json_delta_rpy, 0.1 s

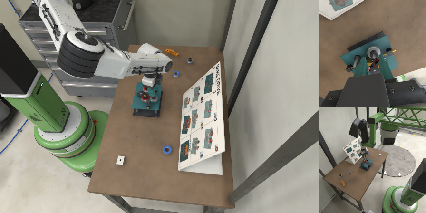R 662 -89 149, -1 0 -100, -30 -95 0, 30. Base. Camera 781 -702 935, -9 55 -83, 100 7 -6

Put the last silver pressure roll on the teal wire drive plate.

{"arm": {"position": {"x": 10.6, "y": 18.8, "z": 2.3}, "rotation": {"roll": -0.1, "pitch": 0.0, "yaw": 1.2}, "grip": 0.45}}
